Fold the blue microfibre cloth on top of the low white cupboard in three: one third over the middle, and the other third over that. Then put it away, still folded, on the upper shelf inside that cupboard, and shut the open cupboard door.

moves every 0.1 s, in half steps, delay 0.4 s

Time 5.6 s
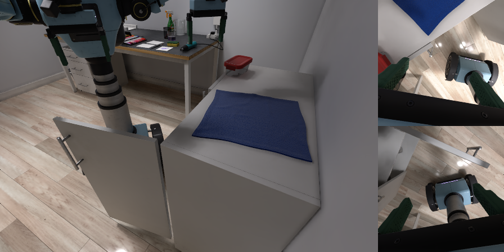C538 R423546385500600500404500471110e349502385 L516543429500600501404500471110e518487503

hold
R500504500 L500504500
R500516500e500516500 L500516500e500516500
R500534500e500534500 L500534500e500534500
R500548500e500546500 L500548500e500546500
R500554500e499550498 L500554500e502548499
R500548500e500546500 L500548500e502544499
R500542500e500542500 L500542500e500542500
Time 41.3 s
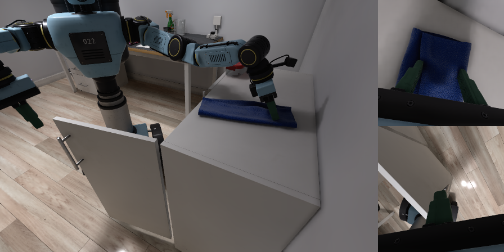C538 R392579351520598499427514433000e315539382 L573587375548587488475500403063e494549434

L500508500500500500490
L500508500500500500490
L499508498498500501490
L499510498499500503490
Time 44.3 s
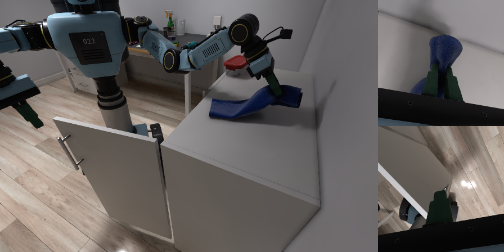C538 R392579351520598499427514433000e315539382 L570565376560575472459498409011e488562432

L417416496484516474500
L407430498485518476500
L398446502486520478500
L391462506485522482500
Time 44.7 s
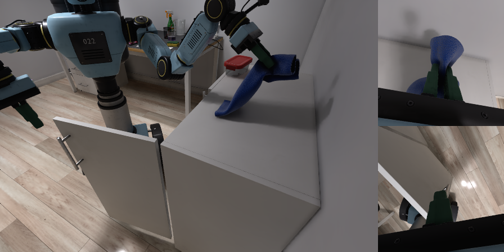C538 R392579351520598499427514433000e315539382 L558543375570558457448499414011e481567430

L388482509488524488500
L385502513491526491500
L384520515494526492500
L390536515498524496500
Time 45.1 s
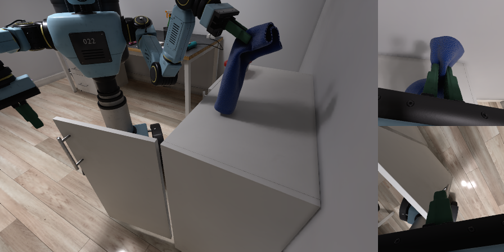C538 R392579351520598499427514433000e315539382 L538528376572539443438499422011e473573428

L397554514502526499500
L405570514504526500500
L418586513508524503500
L431598512511522504500
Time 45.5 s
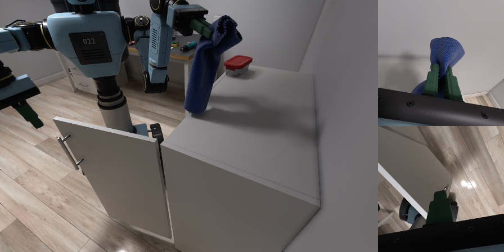C538 R392579351520598499427514433000e315539382 L514527379564529428425499433011e462583429

L444606512515522504500
L453612513517520508500
L461614511519518507500
L466614511519518507500e491552583
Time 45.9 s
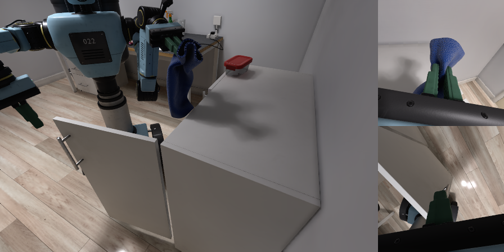C538 R392579351520598499427514433000e315539382 L494541382550531419415500447011e450596437

L466618511519518507500e503550589
L470608511519516507500
L475586509516514506500
L483558506511510504500
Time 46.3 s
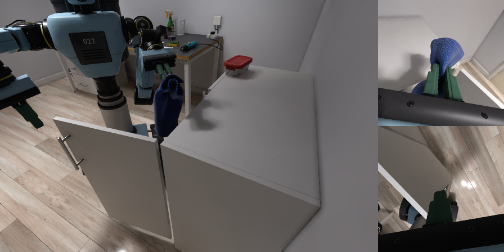C538 R392579351520598499427514433000e315539382 L484564385538542418409501459010e442609452

L493530503
hold
L498500501500502500500
L500498500
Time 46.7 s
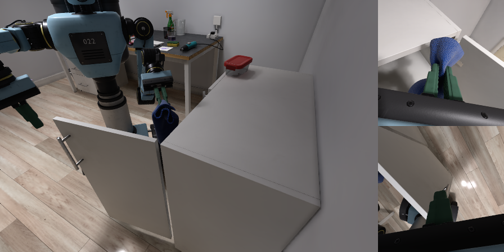C538 R392579351520598499427514433000e315539382 L477587387527554420405501469010e441618468

hold
L500500500
R500510500e500508500 L500508500e500508500
R500524500e500524500 L500524500e500524500
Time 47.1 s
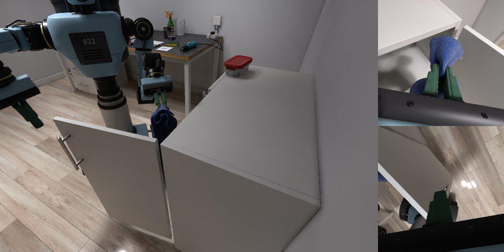C538 R392579351520598499427514433000e315539382 L476591388525556421404501471010e440619471

R500540500e498540501 L500540500e501538502
R500552500e498548501 L500552500e499546507
R500552500e498548501 L500552500e500546509
R500546500e498544501 L498546501e500542504
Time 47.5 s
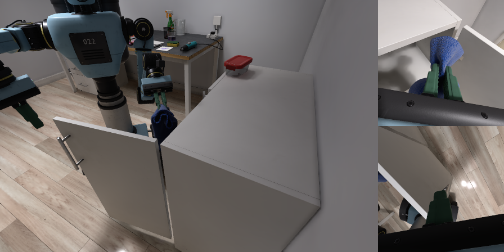C538 R392580351520598499427514433000e315540382 L476591388525556421404501471010e440619471

R500540500e500540500 L498540501e502540499
R500540500e500540500 L499540498e502540499
R500538500e500540500 L499538498e503540497
R501526502e500534500 L500526500e506538489
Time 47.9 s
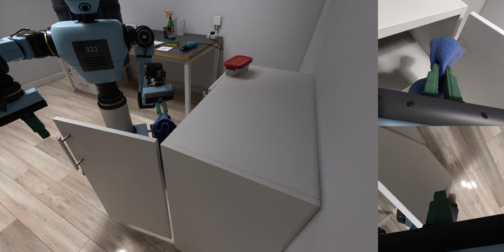C538 R392590351520598499427514433000e315549382 L476601388525556421404501471010e440628472

R501510502 L500510500e506520489
hold
hold
hold
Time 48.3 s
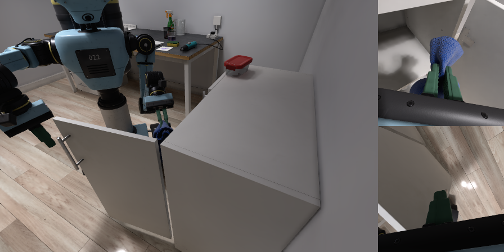C538 R392599350520598499427514433000e315558382 L476610388525556421404501471010e439637472

hold
hold
L514514507500498500500
L531530515503492501500
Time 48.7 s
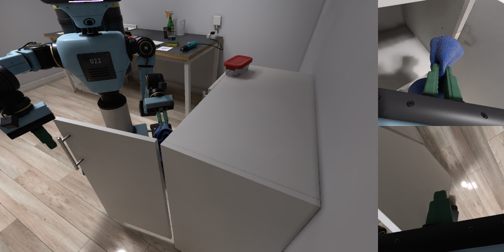C538 R392600351520598499427514433000e315560382 L476611388525556421404501471010e440639471

L547546521503484501500
L556556523503480501500
L563562527501478502500
L565562528501478502500
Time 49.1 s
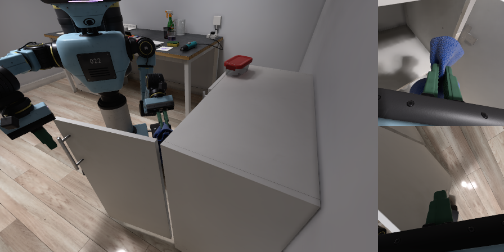C538 R392600351520598499427514433000e315560382 L477613388525556421405501470010e440640472

L567562527503476501500
L566560525503476501500
L566556520501476502500
L571554516501474502500
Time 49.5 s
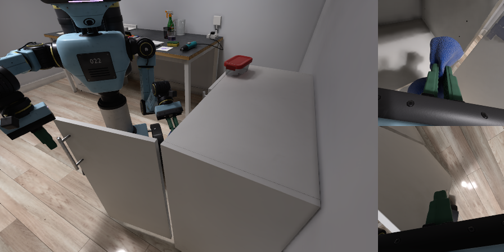C538 R392600351520598499427514433000e315560382 L489624393535557426409500458010e440642480

L574552508502474499500
L577548500500476500500
L581542494499476498500
L579536486499476498500
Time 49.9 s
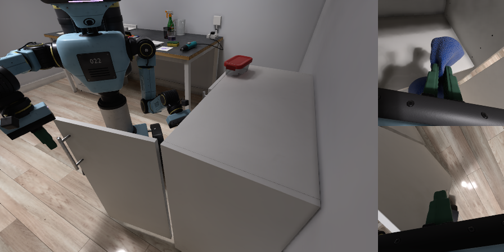C538 R392600351520598499427514433000e315560382 L503637398545559433417500444010e440643485

L580532477497478497500
L579526471497480497500
L580524468497480499500
L577524467500482500500
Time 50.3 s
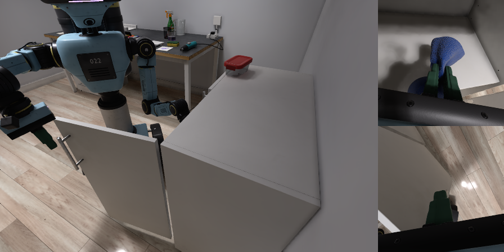C538 R392600351520598499427514433000e315560382 L520647398556559442428501431010e443642482

L576526468500484500500
L574528464501484502500
L571530463502486504500
L567530463502490505500
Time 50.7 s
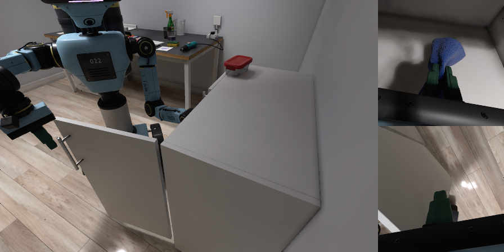C538 R392600351520598499427514433000e315560382 L537654393565557450439500421010e451639472

L562532467503490507500
L557532470506492508500
L548534474508494512500
L537536479507496515500
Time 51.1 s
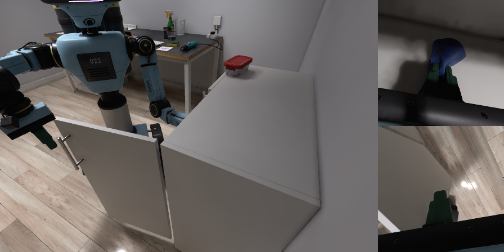C538 R392600351520598499427514433000e315560382 L553661385569558457447500415010e461633460

L525532487507498515500
L516522491505498511500
L509512496
L502504499
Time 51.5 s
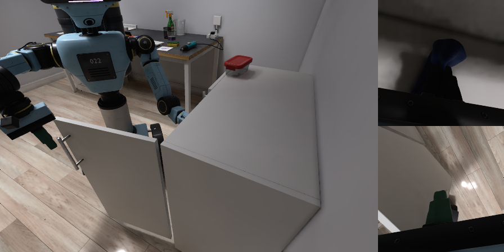C538 R392600351520598499427514433000e315560382 L565668379567564463451501413010e475621450

hold
hold
hold
L500506500
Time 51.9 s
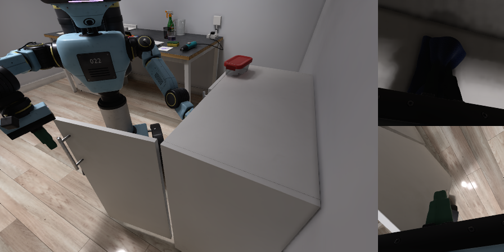C538 R392600351520598499427514433000e315560382 L569674376563570466452500412010e486609445

L500510500
L501508502
L499506503
L499506503
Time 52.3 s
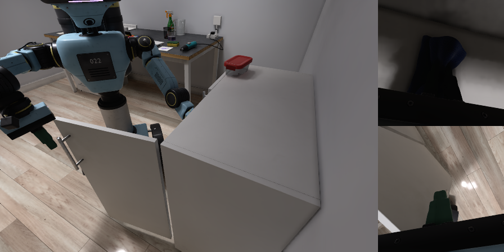C538 R392600351520598499427514433000e315560382 L569674377563570466452500412010e486609445

L499508503501498502534
hold
hold
hold
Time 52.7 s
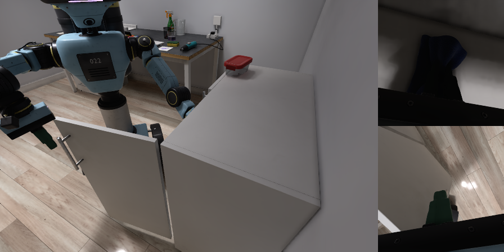C538 R392600351520598499427514433000e315560382 L569674376563570466452500412010e487607445

L500498500502500499522
L500500500
L500504500
L501506502
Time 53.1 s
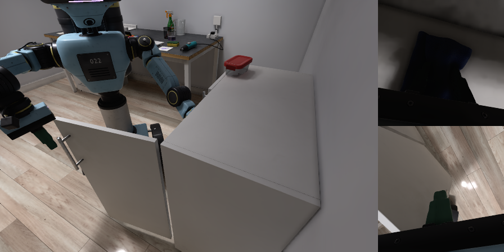C538 R392601351520598499427514433000e315560382 L569675377562570466453500412044e488606445

L500506500
hold
hold
hold
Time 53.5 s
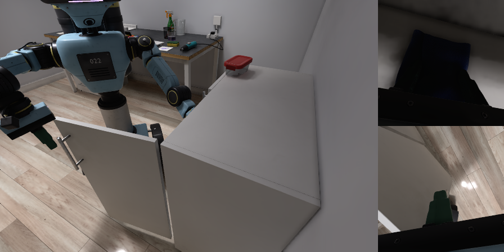C538 R392600351520598499427514433000e315560382 L569676377563570467453500412066e488605444

L499486498
L496470502
L489466505
L481468511
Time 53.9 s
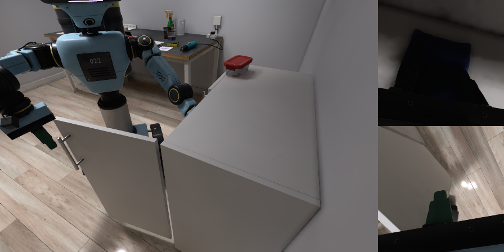C538 R392600351520598499427514433000e315560382 L569676376563570466453501412066e490603444

L474474514
L470486516
L475496513498500501500
L485500507
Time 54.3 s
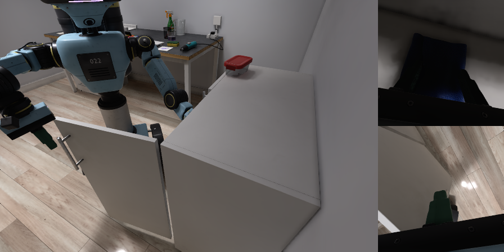C538 R392600351520598499427514433000e315560382 L568671377563571467453501412066e483612446

L496500502
hold
hold
L501504502
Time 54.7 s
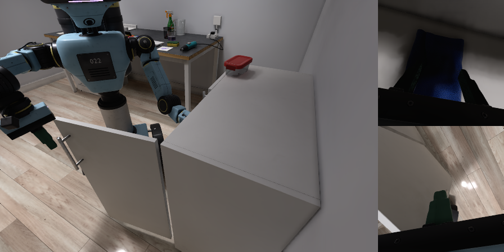C538 R392600351520598499427514433000e315560382 L562667380562571467453500412066e474621449

L500522504
L499536507
L498534505
L499522503
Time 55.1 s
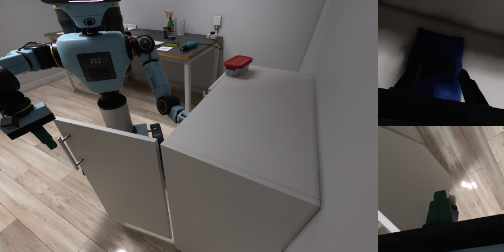C538 R392600351520598499427514433000e315560382 L562667380562571466453500412066e473621449

L500512500
L500506500
L500504500
L502504499
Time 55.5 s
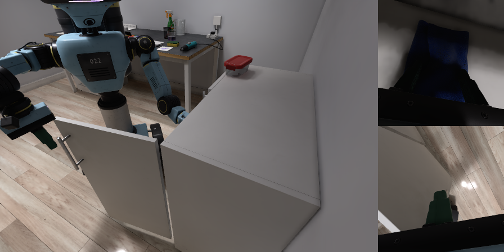C538 R392600351520598499427514433000e315560382 L561673381562571466453500412066e474622450

L510504493
L519504489
L522506490
L522504490
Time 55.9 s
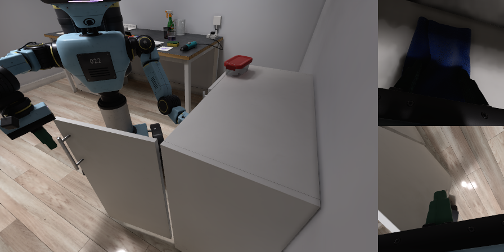C538 R392600351520598499427514433000e315560382 L561675382562571466453500412066e474621450

L521504488
L520504491
hold
hold
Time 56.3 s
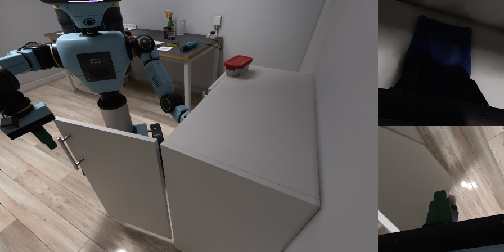C538 R392600351520598499427514433000e315560382 L565676380562570466453500412066e479617448

L500504500
hold
hold
R517504494500494496500 L492482501
